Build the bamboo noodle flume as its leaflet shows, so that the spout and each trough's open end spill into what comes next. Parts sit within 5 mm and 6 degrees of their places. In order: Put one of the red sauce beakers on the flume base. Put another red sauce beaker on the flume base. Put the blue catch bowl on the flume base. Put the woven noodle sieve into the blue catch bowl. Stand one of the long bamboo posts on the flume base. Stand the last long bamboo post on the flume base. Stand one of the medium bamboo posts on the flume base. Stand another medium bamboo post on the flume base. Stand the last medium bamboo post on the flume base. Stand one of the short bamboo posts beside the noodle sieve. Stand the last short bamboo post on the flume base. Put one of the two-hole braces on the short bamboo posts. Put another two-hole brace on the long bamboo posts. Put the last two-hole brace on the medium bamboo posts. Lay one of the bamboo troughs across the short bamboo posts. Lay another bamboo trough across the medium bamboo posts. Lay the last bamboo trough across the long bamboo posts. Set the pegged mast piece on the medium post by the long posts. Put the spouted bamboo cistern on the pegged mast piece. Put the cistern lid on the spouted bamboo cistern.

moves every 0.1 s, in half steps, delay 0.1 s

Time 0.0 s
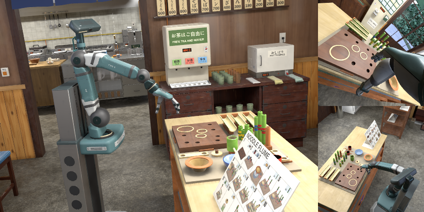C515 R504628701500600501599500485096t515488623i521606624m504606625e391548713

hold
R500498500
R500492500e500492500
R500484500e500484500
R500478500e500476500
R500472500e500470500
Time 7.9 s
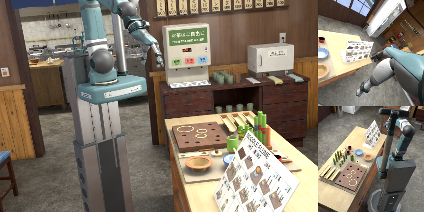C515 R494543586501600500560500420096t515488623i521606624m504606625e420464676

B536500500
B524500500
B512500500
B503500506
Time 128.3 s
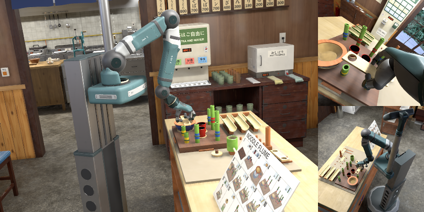C515 R527644691501598522600498507019t517523607i519568608m506545563e516506679

R495536506i500492497
R497522500
R498516499
hold
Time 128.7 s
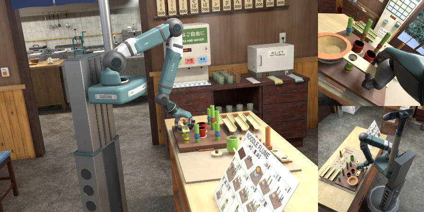C515 R526652692500598522600498508019t517522607i517568608m506545563e520516682

hold
hold
R500500500499498502500
R503502500497496500500
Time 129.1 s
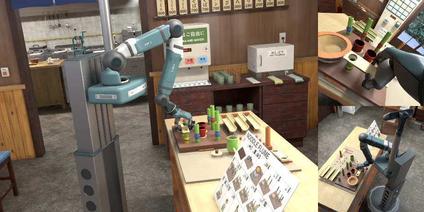C515 R526652692500598522600498508019t517522607i517568608m506545563e520517683

R503504500497496500500
R501506498496498502500
R500508500
R500510500
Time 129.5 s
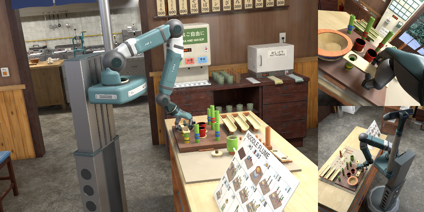C515 R526654692498598519599500510019t518522607i517568608m506545563e520517683

R500510500500500500500
R500510500
hold
R500502500
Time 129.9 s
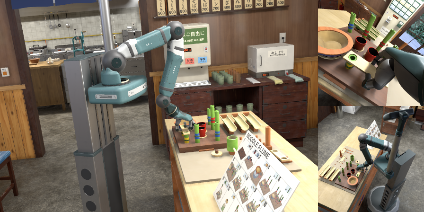C515 R526656692498598519599500510019t518522607i517568608m506545563e521520683

hold
hold
R498518499
R498536499
R500538500
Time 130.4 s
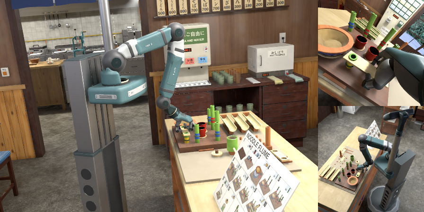C515 R526659692498598519599500510019t518522607i517568608m506545563e522522683

R500530500
R498518499
hold
hold
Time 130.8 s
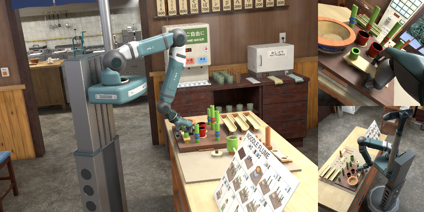C515 R526664692498598519599500510019t518522607i517569608m506545563e523529684

Rt499505498i501493497
R500498500t499502499i500498499
Rt500499500i500501500
Rt500496500i500503500
Rt500494500i500504500
hold
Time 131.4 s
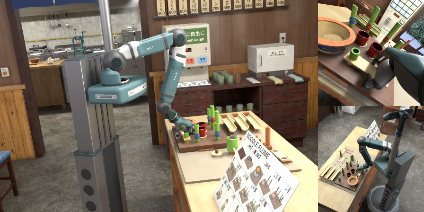C515 R526664692498598519599500510022t517521607i517570609m506545563e523528684

R500496500t499500500i500503500m500499503
R501478498i499502499m500499506
R502456497t499502499
R513432493498500499500t500501499i500500499m500500506
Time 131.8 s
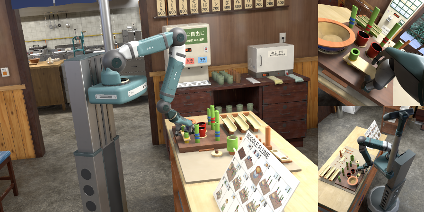C515 R526662692498598519599500510026t517518607i517574608m506544565e523526684

R529418485496500499500i500501500m500500506
R548418474494504498500
R563430465494506498500t500499500m500500503
R576446458491508498500
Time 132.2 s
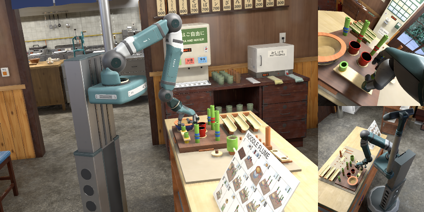C515 R532646688500599516600499509025t516519606i516575608m506544573e517508677

R584460451491506498500
R588470449491506498500
R591476449491506498500
R590482446491504498500
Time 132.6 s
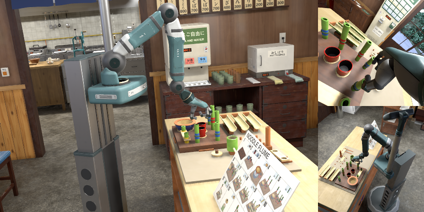C515 R550636679502599511600498504026t516518606i516575608m506544574e513497667

R590488446490502497500
R592492447488500499500
R593496446488498499500
R590498446490498497500
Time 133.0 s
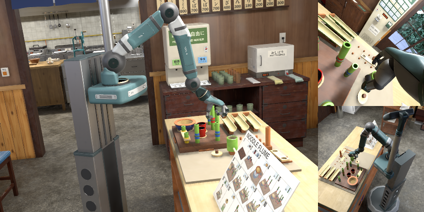C515 R573633667503600502600497503026t516518606i516575608m506544574e515499658

R590500446491498498500
R590502446490498500500
R590502446490498500500
R592502447491498498500
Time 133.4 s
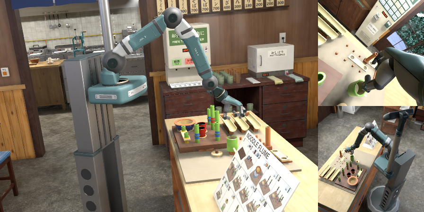C515 R590634657503600496600497504026t516518606i516575608m506544574e519504654

R592504447491498498500
R591506449491498498500
R591510449494498498500
R589514448494500498500
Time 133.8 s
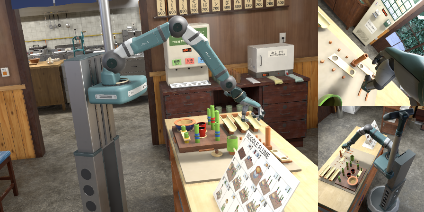C515 R610635646503599490600498506026t516518606i516575608m506544574e524515649

R588518449494500498500
R576524455497502498500
R560528465
R536524480500502497500
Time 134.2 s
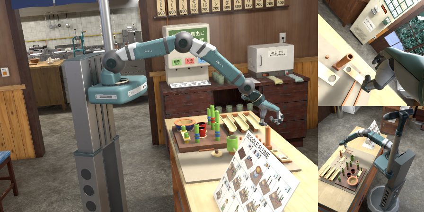C515 R629639635503599486600498506026t516518606i516575608m506544574e529533645

R513518493
R504510498
R500504500
R500500500500500500500
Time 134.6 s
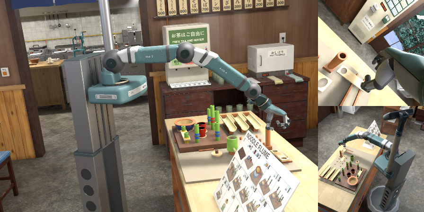C515 R634643633503599486600497505026t516518606i516575608m506544574e530543644

hold
hold
R500502500
R500508500e500508500
R500522500e497520500
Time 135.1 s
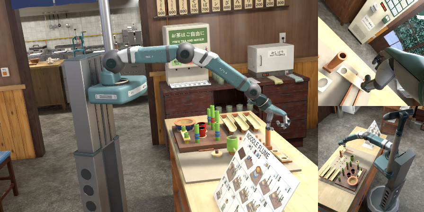C515 R634643633503599486600497505026t516518606i516575608m506544574e530543644

R500536500e500536500
R500546500e500546500
R500554500e500554500
R500552500e500552500
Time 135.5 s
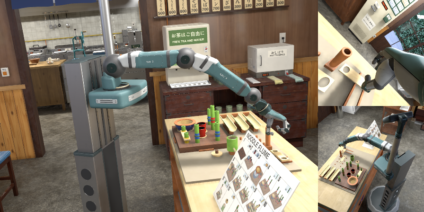C515 R634650633503599486600497505026t516518606i516575608m506544574e530550644

R500544500e500544500
R500538500e500538500
R498536499e500536500
R498536499e500534500
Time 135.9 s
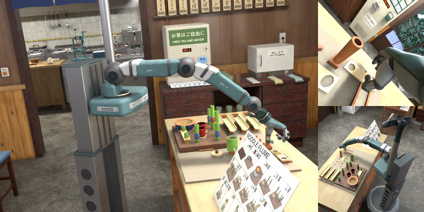C515 R634660633503599486600497505026t516518606i516575608m506544574e530561644

R500532500e500532500
R500530500e499530502
R500528500e500530500
R500522500e497524500
